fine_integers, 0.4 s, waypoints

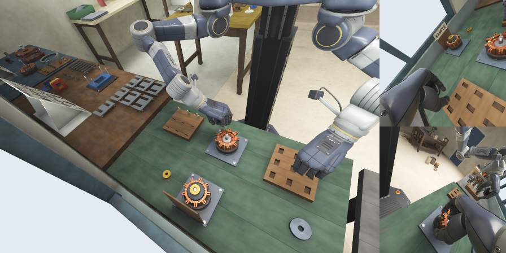R 381 -46 894, -3 9 -100, -36 93 9, 29, tips 15 17 124, 15 77 125, 7 44 74, -10 41 66, -21 39 60. L 462 254 931, 0 0 -100, -91 43 0, 5, tips 15 -33 124, 16 -61 125, 7 -44 74, -10 -40 66, -22 -39 60. Base. Camera 780 165 1441, -46 -45 -77, -53 83 -17
38096,-4608,89442,5728,-30715,-1460,2874,1542,1651,12381,1532,7678,12514,657,4372,7417,-1004,4056,6591,-2140,3887,5963,46226,25396,93122,16826,-26490,-20,451,1543,-3284,12408,1558,-6106,12530,666,-4364,7426,-984,-4031,6600,-2152,-3913,5951,0,0,0

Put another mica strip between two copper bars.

37416,-6085,88177,5741,-30693,-1451,2879,1553,1648,12382,1535,7685,12512,655,4380,7417,-1006,4055,6604,-2079,3894,5901,46216,25387,93161,16828,-26496,-25,437,1554,-3320,12413,1597,-6056,12528,663,-4373,7428,-984,-4035,6558,-2139,-3913,5954,-21,19,0
